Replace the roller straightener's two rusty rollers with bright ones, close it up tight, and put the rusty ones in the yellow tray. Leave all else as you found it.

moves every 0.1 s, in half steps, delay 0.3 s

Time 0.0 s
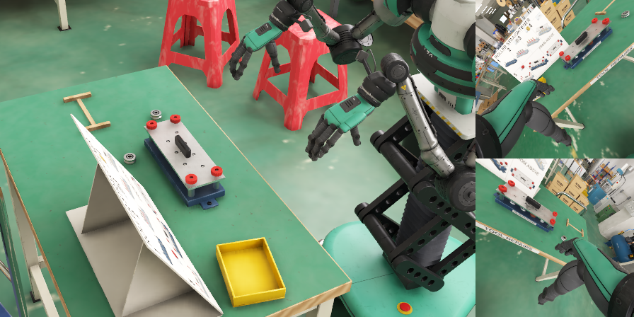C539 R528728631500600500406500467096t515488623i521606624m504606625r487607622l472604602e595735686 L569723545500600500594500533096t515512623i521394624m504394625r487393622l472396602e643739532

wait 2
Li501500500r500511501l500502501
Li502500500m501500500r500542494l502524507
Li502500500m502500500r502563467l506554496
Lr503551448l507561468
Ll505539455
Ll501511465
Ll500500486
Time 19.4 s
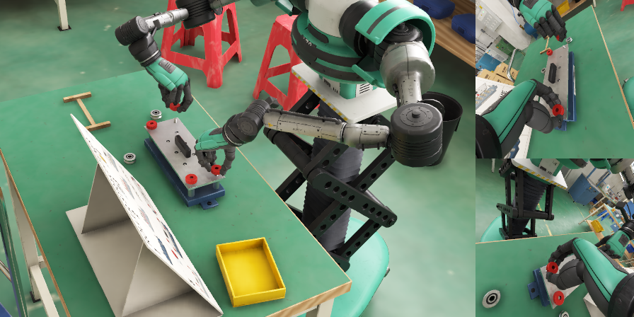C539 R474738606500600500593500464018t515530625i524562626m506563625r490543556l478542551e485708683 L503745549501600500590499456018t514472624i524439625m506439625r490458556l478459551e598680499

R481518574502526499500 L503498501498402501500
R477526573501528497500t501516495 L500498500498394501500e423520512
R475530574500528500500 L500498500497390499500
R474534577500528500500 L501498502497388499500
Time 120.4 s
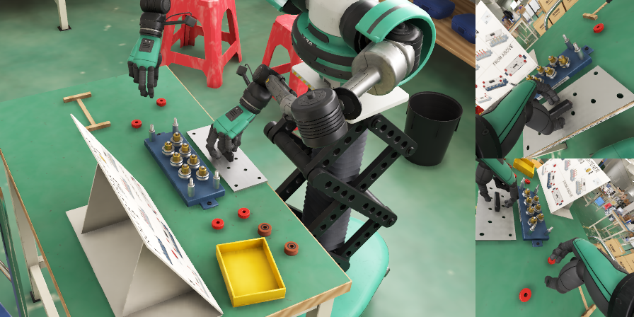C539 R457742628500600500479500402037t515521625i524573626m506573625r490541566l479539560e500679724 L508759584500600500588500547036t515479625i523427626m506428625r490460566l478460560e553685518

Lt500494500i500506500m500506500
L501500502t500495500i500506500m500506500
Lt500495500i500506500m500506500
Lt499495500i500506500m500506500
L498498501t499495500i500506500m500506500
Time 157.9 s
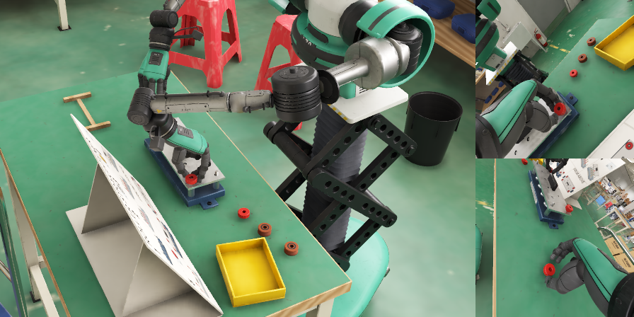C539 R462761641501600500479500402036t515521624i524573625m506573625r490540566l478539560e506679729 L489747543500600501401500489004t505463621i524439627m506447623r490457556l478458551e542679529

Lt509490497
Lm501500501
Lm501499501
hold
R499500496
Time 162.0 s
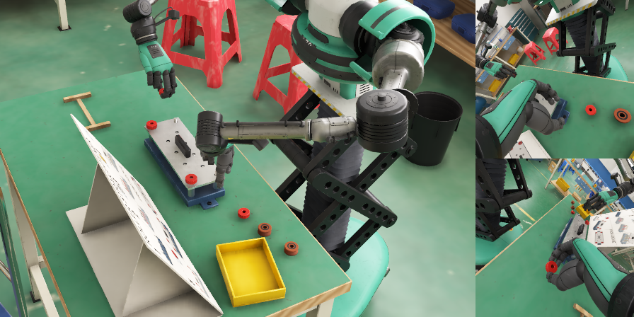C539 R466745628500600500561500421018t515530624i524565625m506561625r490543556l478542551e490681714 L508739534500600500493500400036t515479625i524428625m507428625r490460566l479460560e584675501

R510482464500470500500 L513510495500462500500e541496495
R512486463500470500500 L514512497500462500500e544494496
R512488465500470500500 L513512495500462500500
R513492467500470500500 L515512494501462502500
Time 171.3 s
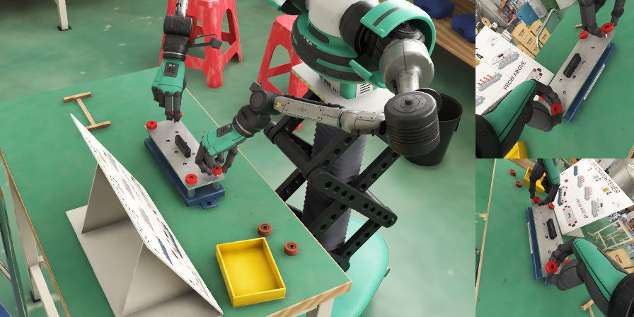C539 R476744602500600499485500401017t515530624i524564625m506560625r490543556l478542551e487682709 L504745549501600499599499485017t515469624i524437625m506436625r490458556l478458551e595672499

L501500497500522500500
Lt501485495i498509497m500510496
Lt501483495i498511497m500511496
hold
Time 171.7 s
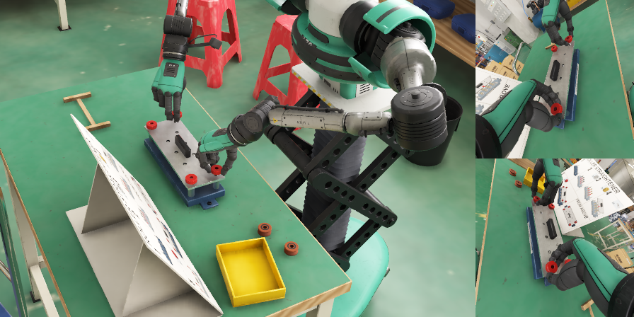C539 R476744602500600499485499401017t515530624i524564625m506560625r490543556l478542551e487682709 L504745549500600500588500452017t514469624i524437625m506436625r490458556l478458551e596671499

hold
Rt503517495i498490497m500496499 Lt501484495i498510497m500510496
Rt501508498i499496499m500498499 Lt500493498i499504498m500505498
R499508503t500499500i500501500m500501500 Lt500501500i500499500m500499500
Rt500499500 Lt500501500i500499500
Rt500498500i500502500m500502500 L500500500502498499500t500502500i500499500m500499500
R503502497500498500500t500498500i500502500m500502500 L496500500t500502500i500499500m500498500
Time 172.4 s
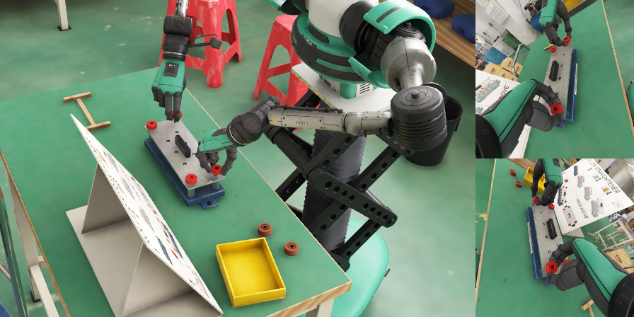C539 R475744602500600500485500401019t515529624i524565625m506561625r490543556l478542551e487682709 L504745549500600500587500451019t514470624i524436625m505435626r490458556l478458551e595671499

R515502477500496500500t500496500i500504500m500504500 L473502496500496500500t500504500i500496500m500496500
R524506456500494500500t500494500i500506500m500510500r500498504l500499504 L450502492500494500500t500508500i499492500m500493500r500500503l501502502e453492507
R513506450i500504500l500499503 L445502502t500506500i500494500m501495500r500501504l500501503e444490511
R496502456r500498507l501498506 L453500518t500501499i500497500m501498500r500502507l501502505
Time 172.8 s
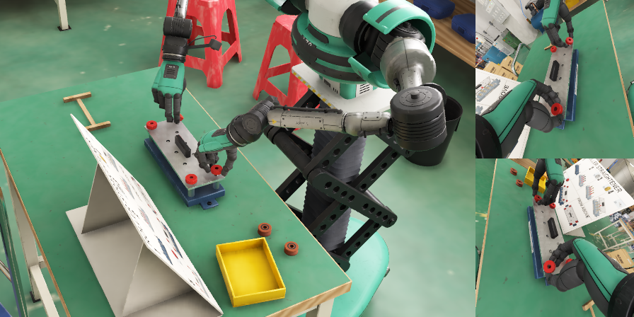C539 R477745600500600500486500401025t515526624i524568625m506564625r490543556l478542551e486682707 L502746549500600500588500453027t515475625i524433626m505432626r490458556l478458551e594671499

R480502471r500500504l500499503 L474502533t501497499r500500504l500501503
R466496483r500500504l500500503 L492500542t503495499r500500504l501502503
R463496504r500500502l500500502 L513498540t505494500r500500502l501501503
R469496520r500500502 L534498532500498500500t508497501r500500502
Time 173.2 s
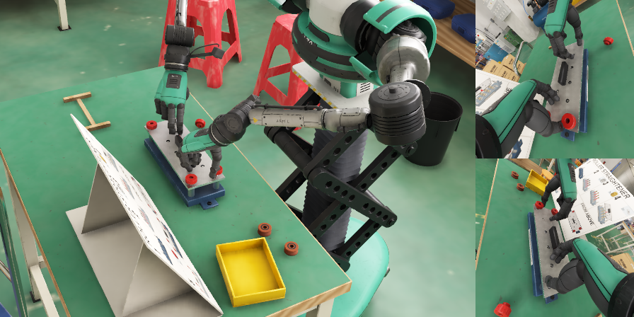C539 R477746591501600500488501401036t515522624i524572625m506572625r490541562l478539557e482683698 L493746551500600500589500454041t511484624i524427626m506428626r490459562l479460556e584669501

R485498534r500500502 L543500511t508501501r500500502
R501500536l501500501 L541500491t505504501l500500501
R522500528r500499501 L527500470t500503501r500501501
R534500517 L509500462
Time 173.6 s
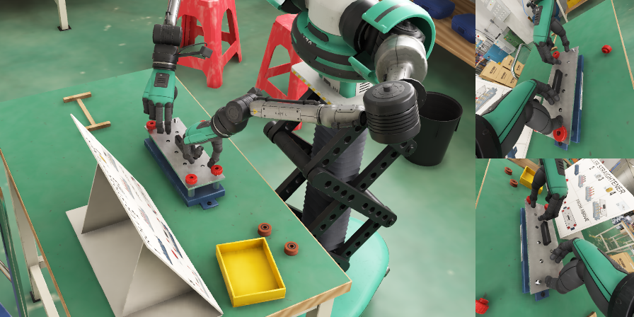C539 R470746594500600500488500401036t515521624i524572625m506573625r490541565l478539558e483683701 L498746557500600500589500455033t517476624i524427626m506428626r490459565l479461559e585670501

R541500495 L484500463t496502500
R537500475 L461500470t493502500e475494503
R514500458e480506465 L452500493t491497499e458490508
R483500457 L457500521t492490499
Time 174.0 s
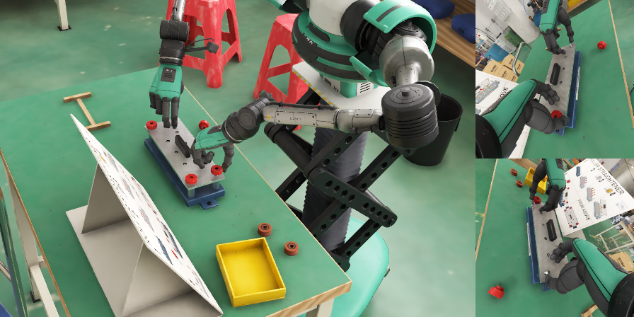C539 R477746598500600500488500401036t515521624i524572625m506573625r490540566l479539559e485683705 L500746550500600500589500455040t522483625i524427626m506428626r490460566l479461559e591670500

R461496476 L482496543t497488499
R457502506 L512498549t502489499
R468498529 L536494531t506493500
R487496544 L547496505t508499501
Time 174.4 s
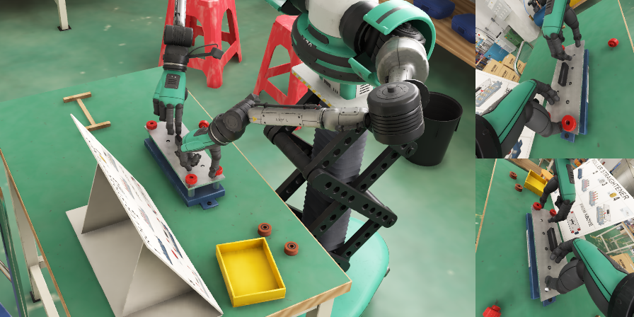C539 R475746590501600500488501401036t515521624i524572625m506573625r490540566l479539559e481684698 L493746552500600500589500455038t508481624i524427626m506428626r490460566l479461559e583669501

R516496541 L537500475t507505501
R538498526 L518504457t504510502
R544500496 L488504453t498514502
R535502467 L464502462t491517503e480494503
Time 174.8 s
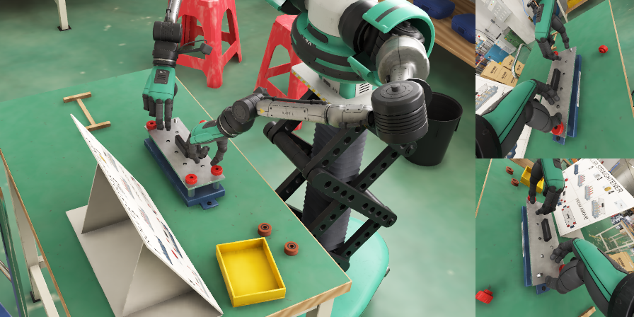C539 R472745598500600500488500401036t515521624i524572625m506573625r490540566l479539559e484683704 L500745555500600500589500455023t519466622i524427626m506428626r490460566l479461559e589669500

R512502453 L454504486t488517503e461490509
R486502452 L455506506t481514503
R463502471 L478510521t477508502
R455506496 L507512529t474503501
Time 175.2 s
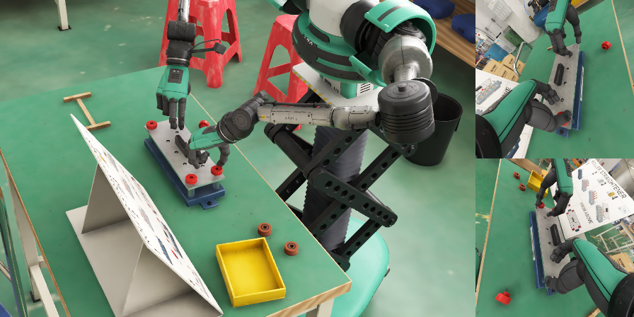C539 R479745594500600500488500401036t515521624i524572625m506573625r490540566l479539559e483684701 L496745551501600501589500455037t537479623i524427626m506428626r490460566l479461559e587669501

R466500522 L532510518t476500500
R485500540 L544508496t477498498
R514500542 L535504469t481501497
R536502527 L515500451
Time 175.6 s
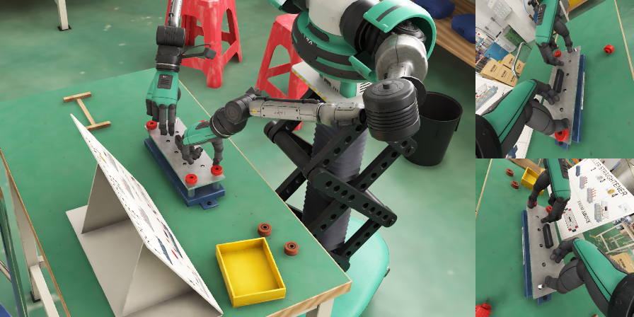C539 R471746592501600500488500401036t515521624i524572625m506573625r490540566l479539559e482684699 L496746557501600500590500455038t518481625i524427626m506428626r490460566l479461559e584669501

R542502499 L482498449e504494500
R534502472 L455498466t491498498
R511502457 L451500500t508497502
R485502456e476500455 L462500530t514497502
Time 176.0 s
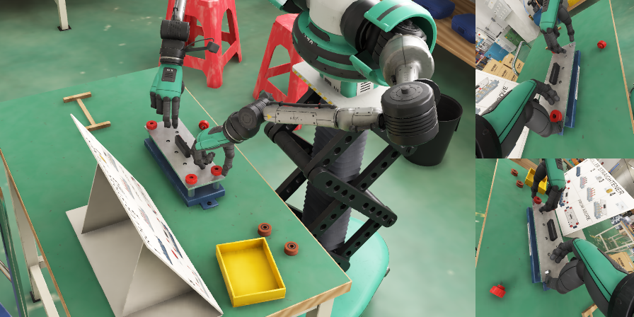C539 R477746598500600500488500401036t515521624i524572625m506573625r490540566l479539559e485683705 L500746549500600500590500455040t501483623i524428626m506428626r490460566l479461559e591669500

R467498474 L489498543t513497502e467494508
R457494499 L516498541
R465494526 L540498525
R484500543 L552500501t505502501
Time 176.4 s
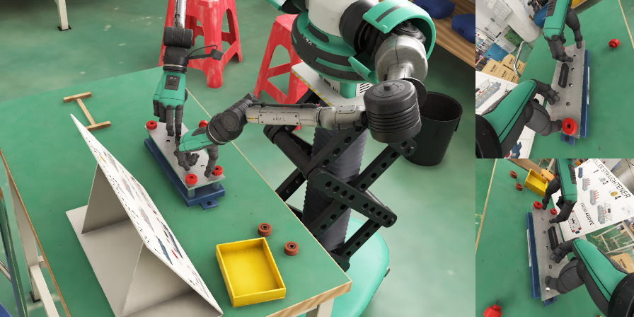C539 R475747590501600500488500401036t515521624i524572625m506573625r490540566l479539559e481684697 L492746553500600500589500455036t510479624i524428626m506428626r490460566l479461559e582668502

R512500542 L544502475t504507501
R537500529 L523504455t501511501
R545502500 L491504454t497511501
R537506475 L465502464t492509501
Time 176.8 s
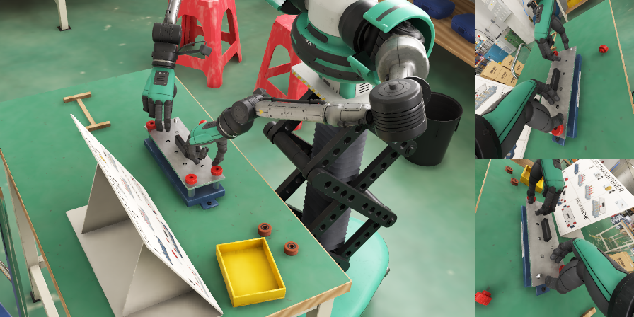C539 R471746598500600500488500401036t515521624i524572625m506573625r490540566l479539559e484683704 L500746555500600500589500455028t520471624i524428626m506428626r490460566l479461559e589668500

R513504456 L451500495t490502500e460492507
R487502456e479502457 L454500524t491495499e449488511
R464500473 L480498544t496491499
R454496498 L512496547t502489499
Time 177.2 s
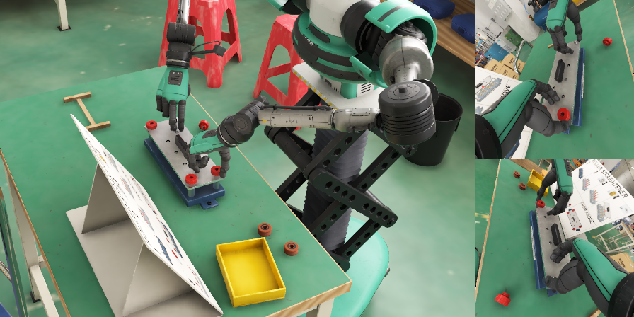C539 R479747594500600500488500401036t515521624i524572625m506573625r490540566l479539559e483684701 L496746548500600500589500455047t516490625i524428626m506428626r490460566l479461559e587668501

R470498527 L540500532t506491500
R489496545 L552502506t509497501
R518498540 L542502475t508503502
R537500524 L519502454t504508502
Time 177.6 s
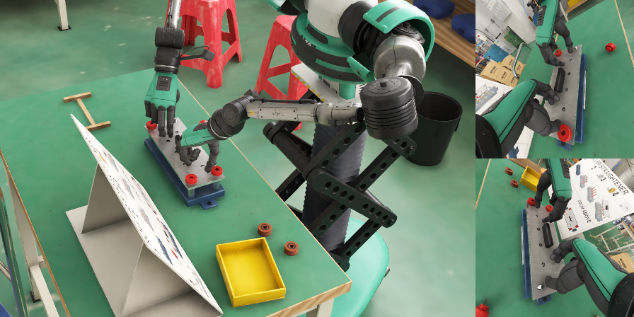C539 R471747592501600500488500401036t515521624i524572625m506573625r490540566l479539559e482684699 L495746556500600500589500454030t509473623i524428626m506428626r490460566l479461559e583667501

R542502497 L488504453t499511502
R535502474 L465504464t493511501e482496503
R514502458e481502462 L453506488t487508501e461492509
R486504454 L456506513t483500500
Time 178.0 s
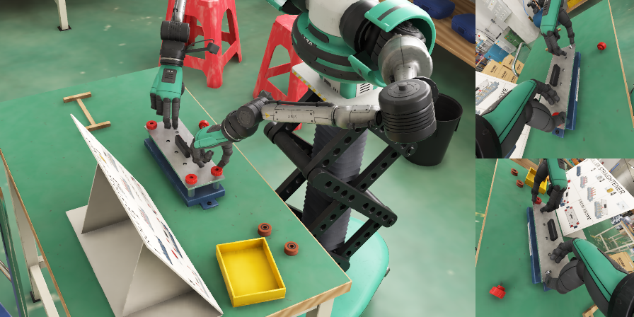C539 R477746598500600500488500401036t515521624i524572625m506573625r490540566l479539559e485684705 L500746551500600501589500455032t529475624i524428626m506428626r490460566l479461559e590668500

R461500470 L474502533t482487500
R452506497 L501502540t482474500
R461502526 L522500528t486467499
R479502547 L535500502t487466497
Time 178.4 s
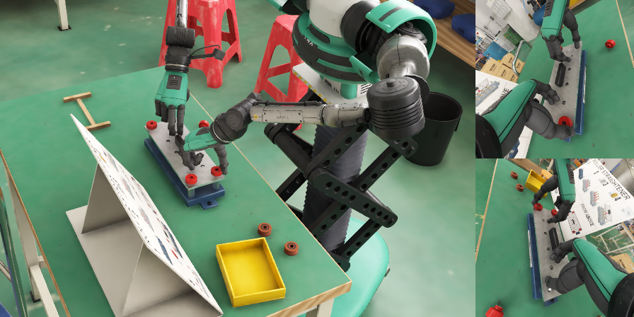C539 R476747590500600500488500401036t515521624i524571625m506573625r490540566l479539559e481684697 L495747553502600500590499456062t524505624i524428626m506428626r490460566l479461559e583667502

R512502542 L532500471t491477495
R535502529 L521498453t493486496e542500492
R531502520 L511498457t492495498e532496494
R511500513e508494516 L505496468t488503500e523496498
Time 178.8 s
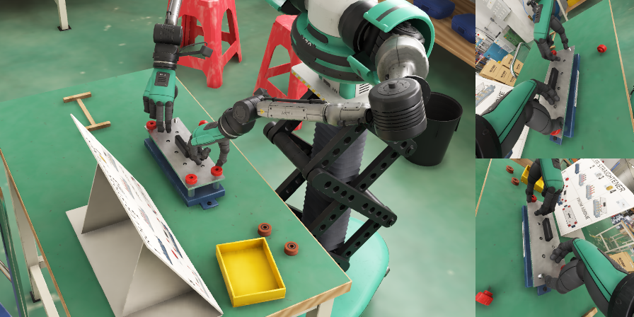C539 R472747597500600500488500401035t515522624i524572625m506573625r490540566l479539559e484684704 L501747555501600500589500455026t515469622i524428626m506428626r490460566l479461559e588668500

R500500504 L500498477t484509502
R496498500 Lt483512502
R499502498 L496502489t484507500
Lt493504499
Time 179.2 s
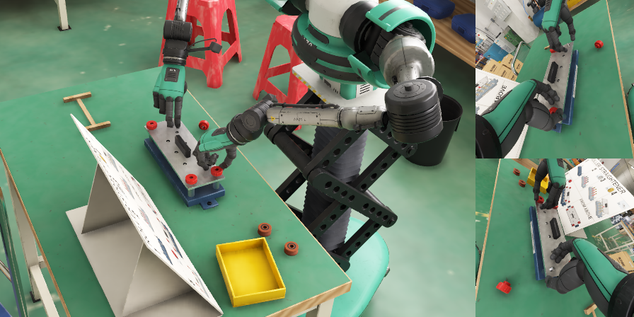C539 R476746601500600499488499401036t515522624i524572625m506573625r490540566l479539559e486683707 L504746551500600500589500455027t519470623i524428626m506428626r490460566l479461559e593667500

Lt505505501
Lt510503502
Lt510502502
hold
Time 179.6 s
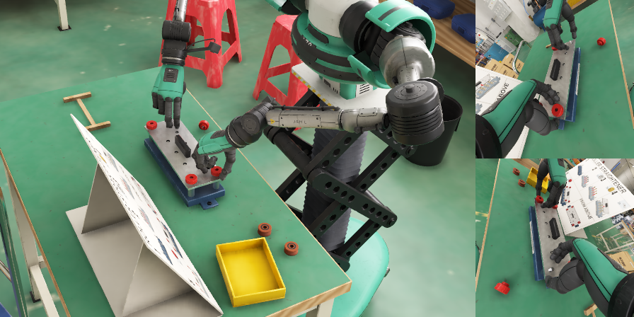C539 R476747601500600500488500401036t515522624i524572625m506573625r490540566l479539559e486683707 L503747549500600500589500455034t504477623i524428626m506428626r490460566l479461559e593668500

R500488500501498502500 L485500495t503500500
R501466502501496502500 L462502489
R507458506500488504500 L450502498
R514472509500476511500 L454502515
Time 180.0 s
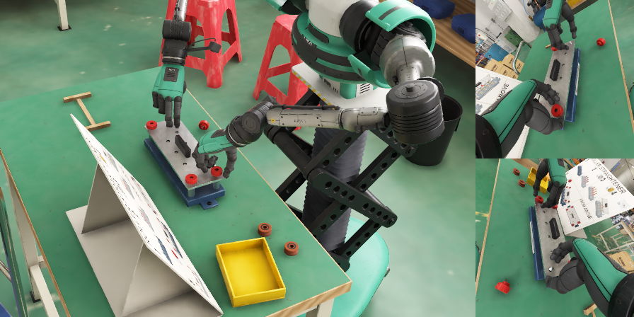C539 R476746601500600500488500401036t515522624i524572625m506573625r490540566l479539559e486683707 L502746549500600500589500455036t514479625i524428626m506428626r490460566l479461559e592668500

R518486514501468515500 L473500536t501494499
R520496518499466515500 L500498549t503493499m500499500
R521500520498466516500 L527498543t506494500e504492499
R524500519498464516500e511496517 L550500519t509499501e530494495
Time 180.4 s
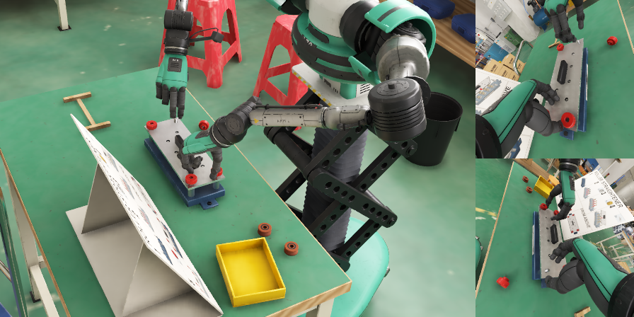C539 R478740602493600500504500400036t515522624i524572625m506573625r490540566l479539559e488681710 L493747551500600500589500455039t510482624i524428626m506428626r490460566l479461559e583667501

R524500517498464516500 L551500487t507504501
R520498514495464515500 L534500461t504507501
R520504514494464513500 L518502459t500506501
R518504514492466514500 L510500470t496507501
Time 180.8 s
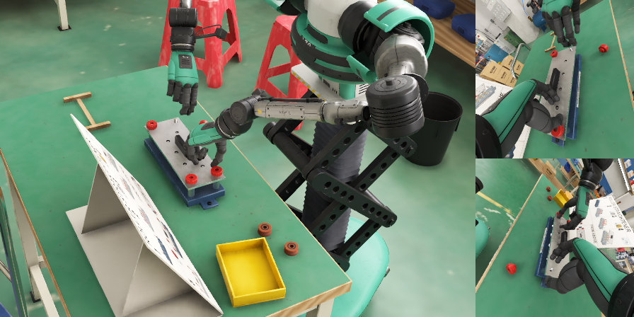C539 R482739606481598494529500404036t515522624i524572625m506573625r490540566l479539559e490680714 L500746555500600500589500455031t518473624i524428626m506427626r490460566l479461559e587666501

R519504516492466514500 L508498488t496504501
R520504518492464514500 Lt497501500
R520502518491464514500 L503500501t497499500
R520502518490464512500
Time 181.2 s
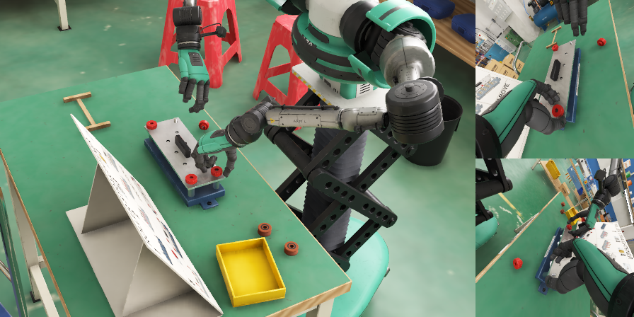C539 R486740609474595483553500415036t515522624i524572625m506573625r490540566l479539559e494680718 L503746549500600500589500455037t518480625i524428626m506427626r490460566l479461559e594667500

R518504519489466511500
R517506517489466511500
R517508517487464509500
R515508516487464509500
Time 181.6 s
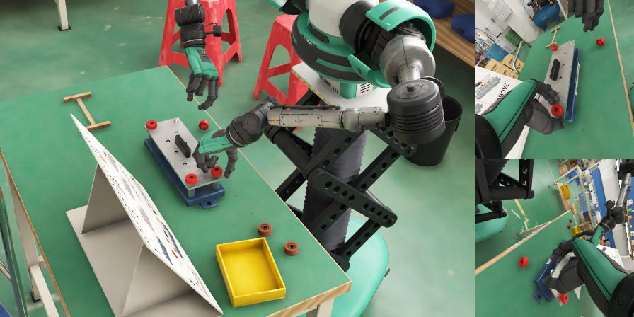C539 R490741612471591469573500432036t515522624i524572625m506573625r490540566l479539559e498680722 L504746549500600500589500455036t515479625i524428626m506427626r490460566l479461559e594667500

R512512515487466509500
R509514512484466508500
R504520511483466506500
R499524509483466506500
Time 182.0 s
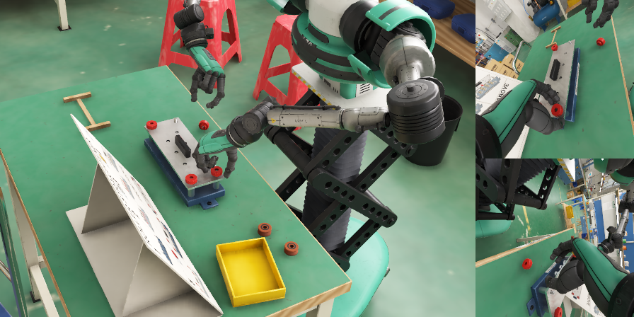C539 R493742615475585453588500453036t515522624i524572625m506573625r490540566l479539559e501680725 L504746549500600500589500455036t515479625i524428626m506427626r490460566l479461559e594667500

R498526507481466507500
R500526504481468505500
R499520503486476503500
R500510500
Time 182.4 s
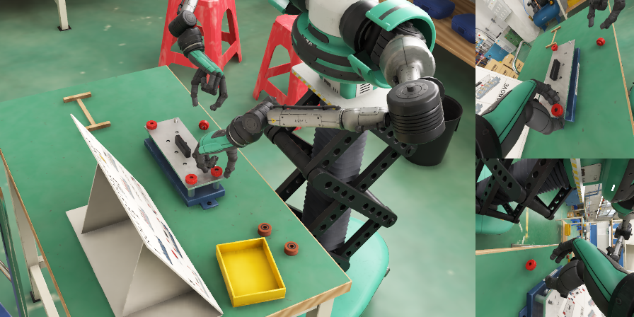C539 R494747616485576437597500476036t515522624i524572625m506573625r490540566l479539559e501682725 L503746549500600500589500455036t515479625i524428626m506427626r490460566l479461559e594667500

R500502500498496501500
R500500500
hold
hold
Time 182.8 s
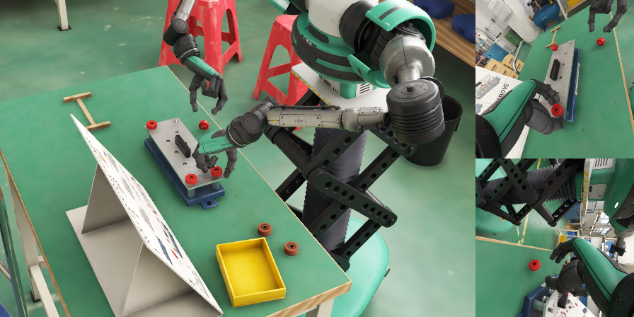C539 R494750616491572431599500487036t515522624i524572625m506573625r490540566l479539559e499683723 L503746549500600500589500455036t515479625i524428626m506427626r490460566l479461559e594667500

hold
Rt500496501i499505501m500496498
Rt500486502i497516502m499483488
Rt500475501i495526501m499472467
Rt501472498i493527497m500477459
Rt500480497i494517496m501490465
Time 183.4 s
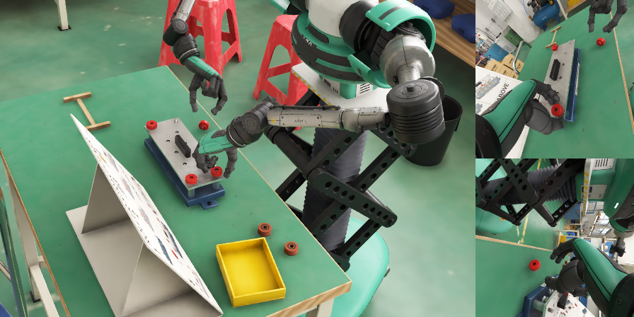C539 R494750616491572431599500487041t515517625i523579627m506566621r490540566l479539559e499683723 L503746549500600500589500455036t515479625i524428626m506427626r490460566l479461559e594667500

R500500500t500490497m501498485
Rt500496499m500499494
Rm500500497
hold
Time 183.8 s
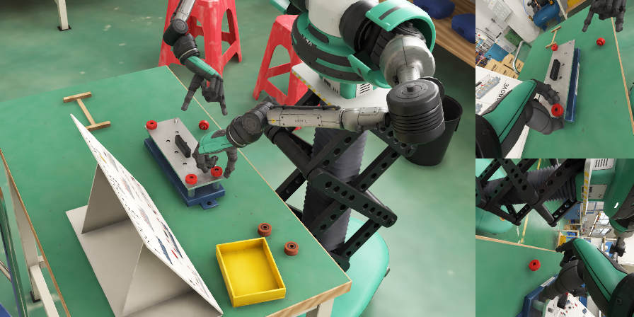C539 R494750616491572431599500487070t515489623i515604624m506544577r490540566l479539559e499683723 L503746549500600500589500455036t515479625i524428626m506427626r490460566l479461559e594667500

hold
Rt500502501i500498501 L500500500500484500500t500496500i500503500m500503500
Rt500507501i500492501 L498498501500466500500t500494500i500506500m500506500
Rt500511501i500488501 L498498501500448500500t500494500i500506500
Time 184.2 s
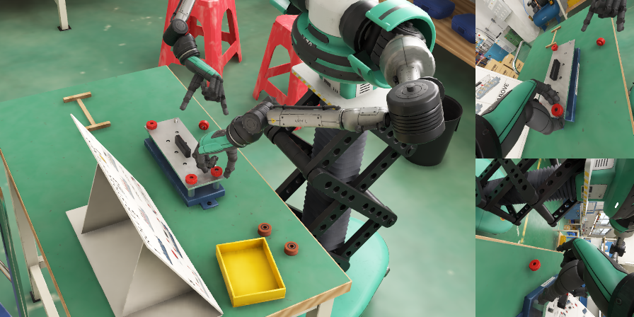C539 R494750616491572431599500487071t515488623i515605624m506544575r490540566l479539559e499683723 L503746549500600500589500455036t515479625i524428626m506427626r490460566l479461559e594667500

R501502502t500514501i500488500 L498498501498440501500t500494500i500506500m500506500
R502512499i500488500 L498498501498458501500t500497500i500506500m500506500
R501520497t500505499i500487500 Lt501500500i500506500m500506500
R501524497t500503498i500487500 L501500502500498500500i500506500m500506500
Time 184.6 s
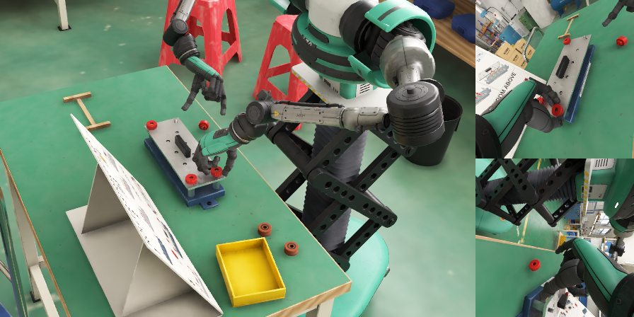C539 R494750616491572431599500487055t515498625i515592625m506544575r490540566l479539559e499684723 L503746549500600500599500487024t514474625i524434626m506434626r490460566l479461559e593669499

R501522497t500508499i500495500e493504492 L501500502t501496499i500502499m500501499
R500522500t500511500i500495500e493502494 Lt502488497i499504498m500503498r500500499
R501520502t500512500e493502494 Lt503480494i498507497m500506496r500500497l500499498e497494503
R501520502t500501500i500496500m500500499 L501500502t503476493i498510497m500509496l501500497
